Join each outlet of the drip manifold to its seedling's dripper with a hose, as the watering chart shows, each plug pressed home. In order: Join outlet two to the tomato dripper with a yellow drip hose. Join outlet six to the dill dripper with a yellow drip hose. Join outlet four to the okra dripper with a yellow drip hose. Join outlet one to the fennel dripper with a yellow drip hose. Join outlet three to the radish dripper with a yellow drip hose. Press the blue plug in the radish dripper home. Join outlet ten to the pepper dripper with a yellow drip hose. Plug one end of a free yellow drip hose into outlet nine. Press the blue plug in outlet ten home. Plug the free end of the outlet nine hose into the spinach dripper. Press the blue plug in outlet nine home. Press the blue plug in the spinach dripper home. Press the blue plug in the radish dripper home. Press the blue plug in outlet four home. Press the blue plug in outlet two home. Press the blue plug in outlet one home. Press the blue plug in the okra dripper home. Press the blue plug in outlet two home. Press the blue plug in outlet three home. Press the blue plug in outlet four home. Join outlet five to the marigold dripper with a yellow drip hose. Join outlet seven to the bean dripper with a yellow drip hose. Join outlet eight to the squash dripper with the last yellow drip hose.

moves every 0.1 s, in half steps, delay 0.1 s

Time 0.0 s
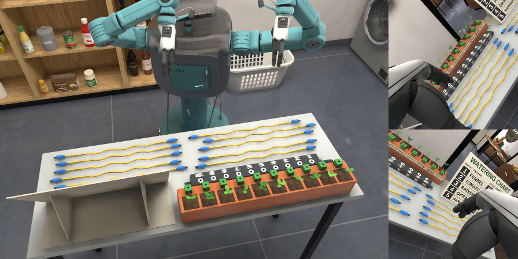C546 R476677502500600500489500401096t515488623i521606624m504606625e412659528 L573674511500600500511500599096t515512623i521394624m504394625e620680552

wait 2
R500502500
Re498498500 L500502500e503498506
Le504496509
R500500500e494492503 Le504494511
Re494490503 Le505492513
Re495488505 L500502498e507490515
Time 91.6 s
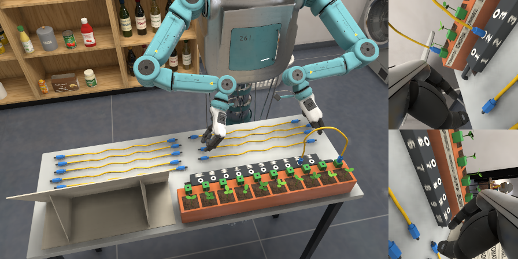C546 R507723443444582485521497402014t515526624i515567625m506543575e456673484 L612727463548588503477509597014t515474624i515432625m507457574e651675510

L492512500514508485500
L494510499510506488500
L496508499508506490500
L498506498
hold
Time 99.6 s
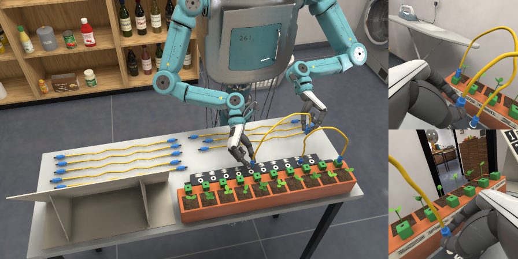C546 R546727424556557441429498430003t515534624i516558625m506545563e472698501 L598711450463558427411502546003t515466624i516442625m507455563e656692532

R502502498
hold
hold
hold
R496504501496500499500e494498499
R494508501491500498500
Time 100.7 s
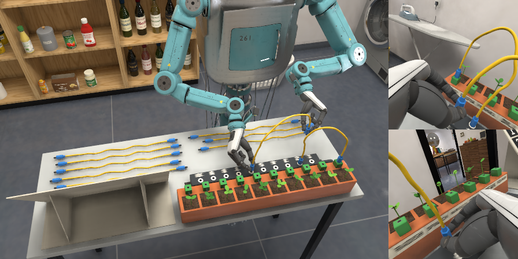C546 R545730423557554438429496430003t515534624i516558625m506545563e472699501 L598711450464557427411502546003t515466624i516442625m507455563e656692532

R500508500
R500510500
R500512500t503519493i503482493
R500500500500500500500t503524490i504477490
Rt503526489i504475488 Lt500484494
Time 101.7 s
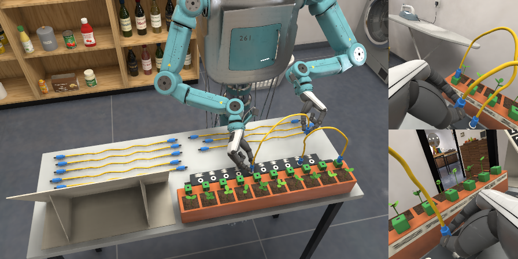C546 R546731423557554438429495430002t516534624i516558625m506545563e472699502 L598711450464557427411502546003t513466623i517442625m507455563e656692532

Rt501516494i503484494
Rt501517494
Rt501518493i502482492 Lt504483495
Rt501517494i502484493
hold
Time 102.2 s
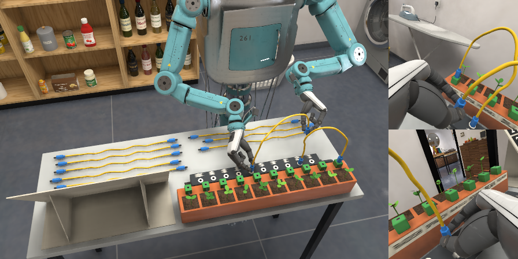C546 R546731423557554438429496430002t516534624i516558625m506545563e472699502 L598711450464557427411502546003t513466624i517442625m507455563e656692532

hold
Ri503484494
hold
hold
hold
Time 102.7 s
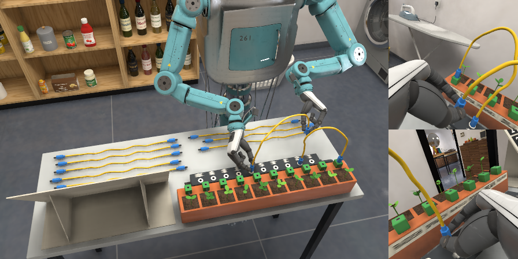C546 R546731423557554438429495430003t516534624i517558625m506545563e472699502 L598711450464557427411502546003t514466624i517442625m507455563e656692532

Rt500517494
hold
Rt500519494i502482493
R500504500t501522491i503478490 Lt504483494
R500506500t501522492i504480491
R498510500t501519493i503482493
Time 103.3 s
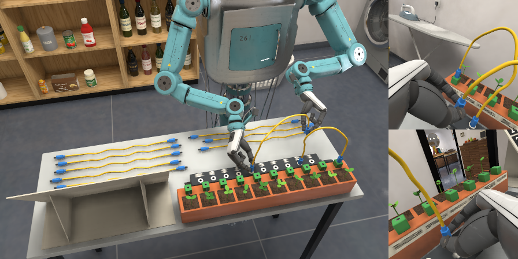C546 R546731424557554438429496430002t516534624i521558625m506545563e472699502 L598711450464557427411502546003t514466624i517442625m507455563e656692532

Rt501523491i499479490
Rt502527488i498478489
R499506496t503530486i502475487
R500508498t504533484i504472484
Rt505536481i507469482
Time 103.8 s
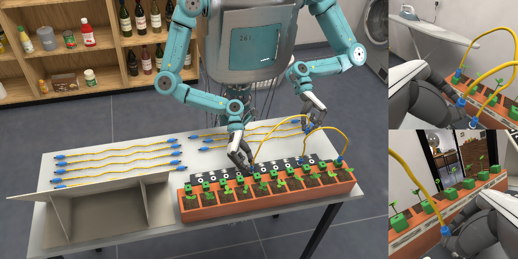C546 R545732423557554438429495430000t516535624i516556624m506545563e472699502 L598711450464557427411502546003t514466624i517442625m507455563e656692532

hold
R500504500t503535482
R500502498
R500504498
R500502500
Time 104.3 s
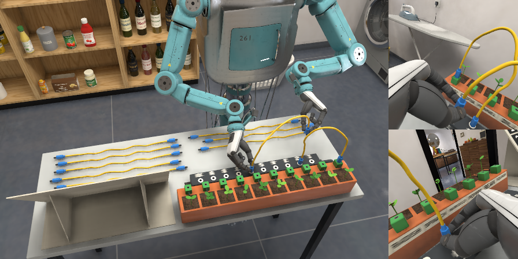C546 R545732423557554438429495430000t516535624i516556624m506545562e472699502 L598711450464557427411502546003t514466624i517442625m507455563e656692532

hold
hold
R500500502
R502500502 Lt505483494
R504502499
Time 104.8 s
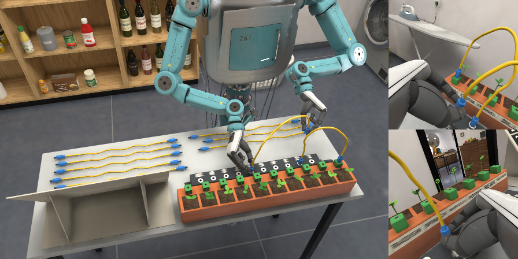C546 R545732423557554438429495430000t516535624i516556624m506545562e472700502 L598711450464557427411502546003t514466624i517442625m507455563e656692532

R502506500
R502506500
hold
R500506502
R502504500
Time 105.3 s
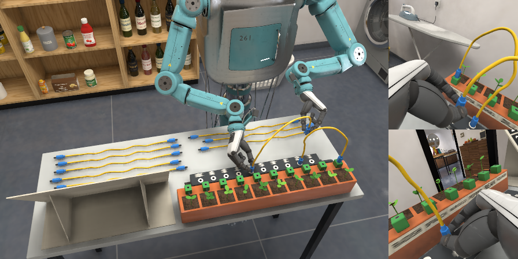C546 R546732423557554438429495430000t516535624i516556624m506545562e472700502 L598711450464557427411502546003t517466624i517442625m507455563e656692532

R504504497 Lt501483494
hold
R499502496
hold
R499500494
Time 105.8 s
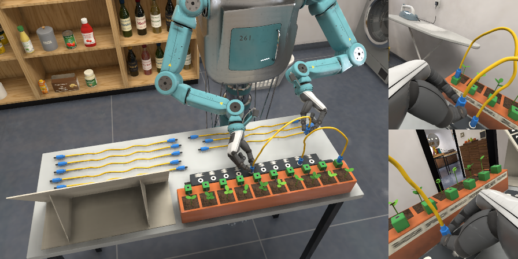C546 R546732423557554438429495430000t515535624i516556624m506545562e472700502 L598711450464557427411502546003t516466624i517442625m507455563e656692532

R497498496
R498500498
R498504500500500500500
R498506500
R500508498
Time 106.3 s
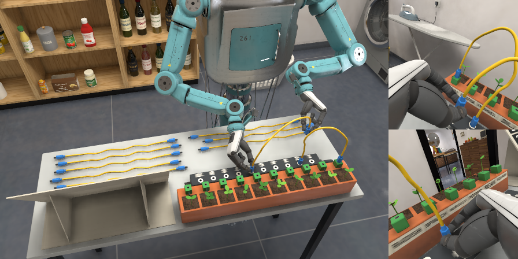C546 R546732423558554438429496430000t516535624i516556624m506545562e472700502 L598711450464557427411502546003t516466624i517442625m507455563e656692532

R500508498
R498508498
R496506499
R496504499
R498506500
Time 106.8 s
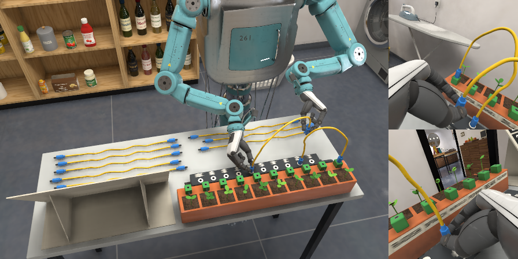C546 R545732423558554439429496430000t516535624i516556624m506545562e472700503 L598711450464557427411502546003t516466624i517442625m507455563e656692532

hold
R500508500
hold
R498508500
R496506501
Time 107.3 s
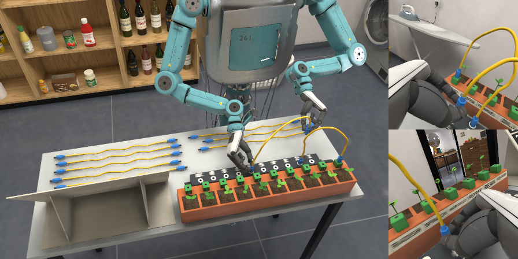C546 R545732423558553438429496430000t516535624i516556624m506545562e472700503 L598711450464557427411502546003t516466624i517442625m507455563e656692532

R498504500 Lt500483494
R500506500t502535481
hold
R500508500
R500510500
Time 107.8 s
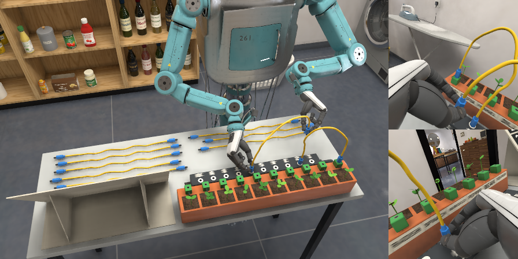C546 R545732423558553438429495430000t516536623i516556624m506545562e472700503 L598711450464557427411502546002t514466624i517442625m507455563e656692532

R498508500
R498506502
R500506502
hold
hold
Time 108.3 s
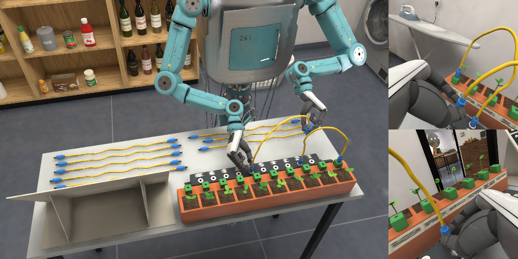C546 R545732424557554438429495430000t516536623i516556624m506545562e472700503 L598711450464557427411502546002t514466624i517442625m507455563e656692532

R500508500
hold
R502506502 Lt503483494
hold
R500506500
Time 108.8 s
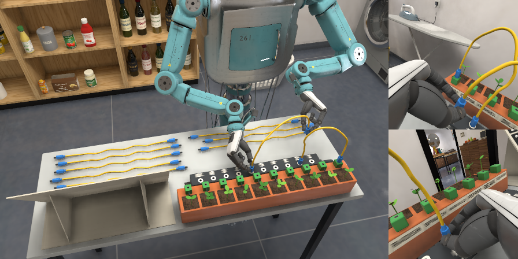C546 R546732424557554438429495430000t515536623i516556624m506545562e472700503 L598711450464557427411502546002t514466624i517442625m507455563e656692532

hold
R500508500
hold
hold
R504506499
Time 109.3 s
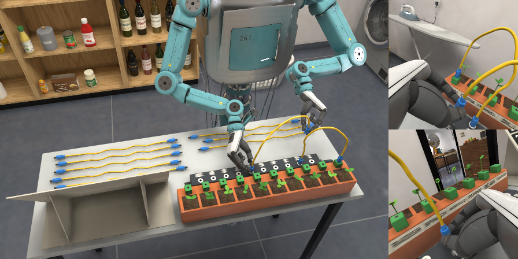C546 R546732423558553438429495430000t515536623i516556624m506545562e472700503 L598711450464557427411502546002t514466624i517442625m507455563e656692532

R502504500
R500506500
hold
R500508500
R500510500
R500508500
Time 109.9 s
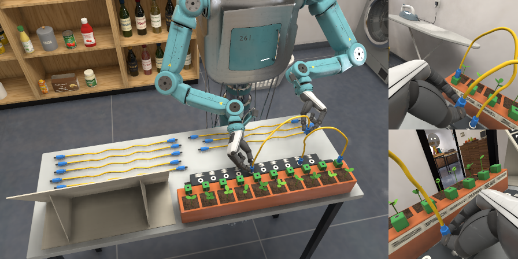C546 R546732423558553438429495430000t515536623i516556624m506545562e472700503 L598711450464557427411502546002t514466624i517442625m507455563e656692532

R502506498
hold
hold
R500506500
hold
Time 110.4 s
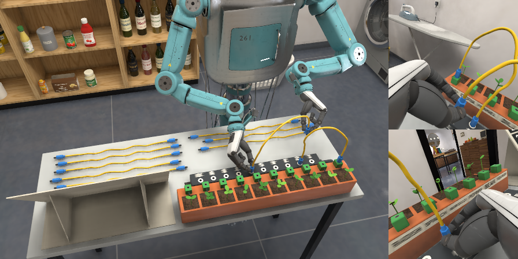C546 R546732423558554438429495430000t515536623i516556624m506545562e472700503 L598711450464557427411502546002t514466624i517442625m507455563e656692532

R500508500 Lt504483494i502516494
R502506498
R499504496
hold
R500506498
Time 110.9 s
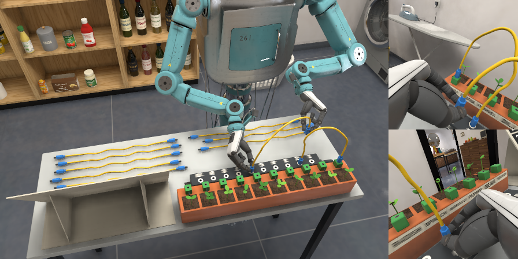C546 R546732423558554438429496430000t515536623i516556624m506545562e472700503 L598711450464557427411502546003t516466624i516442625m507455563e656692532

R500508500
hold
hold
R497506496
R498504498
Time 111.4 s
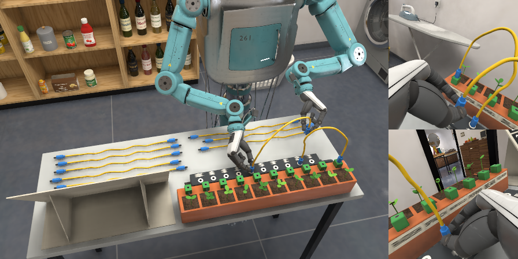C546 R546732423558554438429496430000t515536623i516556624m506545562e472700503 L598711450464557427411502546003t516466624i516442625m507455563e656692532

R500506498
R500506500
R500508500
hold
R498508498
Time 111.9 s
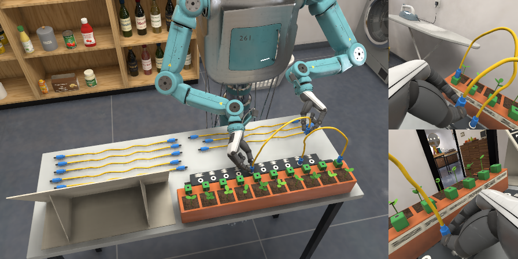C546 R546732423558554438429495430000t515536623i516556624m506545562e472700503 L598711450464557427411502546003t516466624i516442625m507455563e656692532

R497506496
R498504498 Lt502483494
R498506500
hold
R500508500
hold
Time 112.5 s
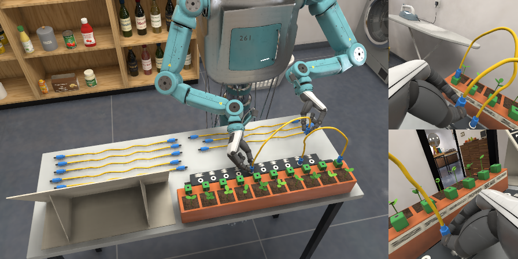C546 R546732424558554438429496430000t515536623i516556624m506545562e472700503 L598711450464557427411502546003t515466624i516442625m507455563e656692532

R498508498
R496506501
R498506500
hold
hold
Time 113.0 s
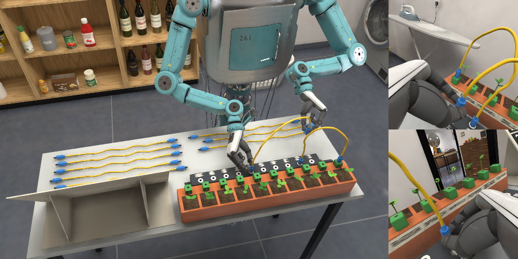C546 R546732424558554438429496430000t515536623i516556624m506545562e472700504 L598711450464557427411502546003t515466624i516442625m507455563e656692532

R498508500 Lt501483494
hold
hold
R498506500
hold
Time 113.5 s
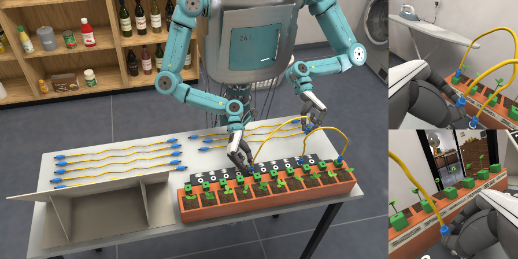C546 R545732424558553438429495430000t515536623i516556624m506545562e472700504 L598711450464557427411502546002t514466624i516442625m507455563e656692532

hold
R498508500
hold
hold
R500506500
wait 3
R500508500
hold
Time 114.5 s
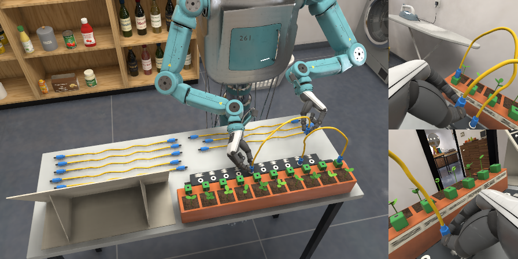C546 R546732424558553438429495430000t515536623i516556624m506545562e472700504 L598711450464557427411502546002t514466624i516442625m507455563e656692532

hold
R500506498
hold
hold
R500508500
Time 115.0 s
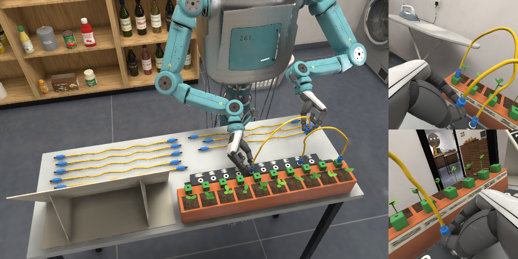C546 R546732424558553438429495430000t515536623i516556624m506545562e472700504 L598711450464557427411502546002t514466624i516442625m507455563e656692532

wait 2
R502504498
R500504498
R498504498
R498506500
R498508500
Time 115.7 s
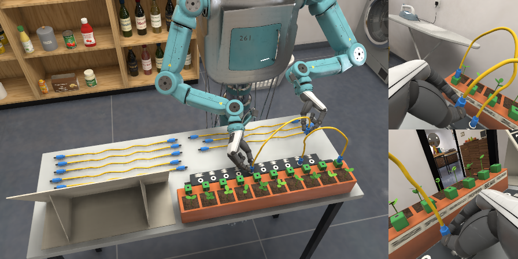C546 R546732424558554438429496430000t515536623i516556624m506545562e472700504 L598711450464557427411502546002t514466624i516442625m507455563e656692532

hold
hold
R497506496
hold
R499504496
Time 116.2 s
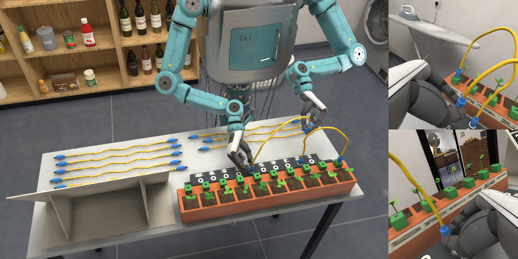C546 R546732424558554438429496430000t515536623i516556624m506545562e472700504 L598711450464557427411502546002t514466624i516442625m507455563e656692532

R497502494
R497502496
R498504498
R498506500
R498508500
hold
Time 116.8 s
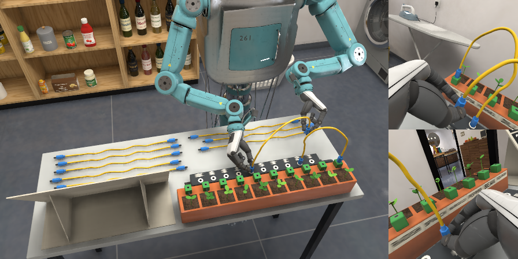C546 R546732424558554438429496430000t515536623i516556624m506545562e472701504 L598711450464557427411502546002t514466624i516442625m507455563e656692532

R498508498
R497504496
R497504494
hold
R497502496
R498502498
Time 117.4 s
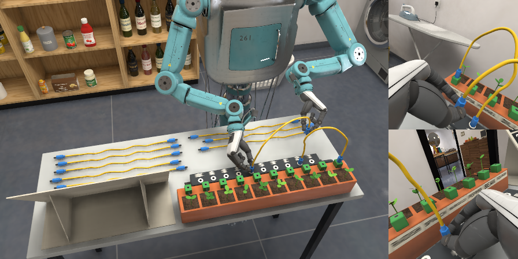C546 R545732424558554439429496430000t515536623i516556624m506545562e472701504 L598711450464557427411502546002t514466624i516442625m507455563e656692532

R498506498
hold
R500508500
hold
R498506498
R497504496
hold
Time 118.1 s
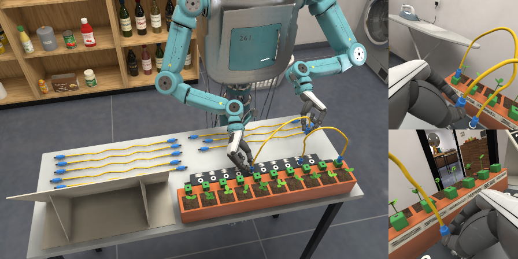C546 R546732424558554439429496430000t515536623i516556624m506545562e472701504 L598711450464557427411502546002t514466624i516442625m507455563e656692532

R499502496
hold
R498504498
R498506498
R498506500
R500508500
R500508498
R499504496
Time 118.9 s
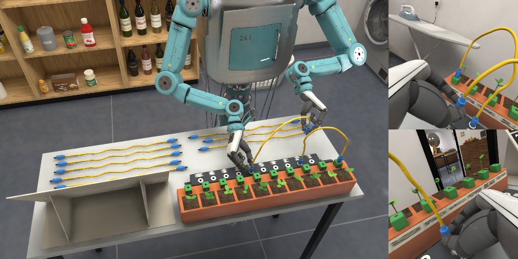C546 R546732424558554438429496430000t515536623i516556624m506545562e473701504 L598711450464557427411502546002t514466624i516442625m507455563e656692532

hold
R499504494
R499502496
R500502498
R500504498
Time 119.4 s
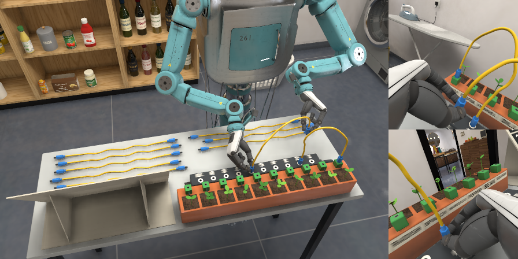C546 R546732424558554439429496430000t514536623i516556624m506545562e473701504 L598711450464557427411502546002t514466624i516442625m507455563e656692532

R500506500
R500508500
hold
R499506496
R501504494
hold
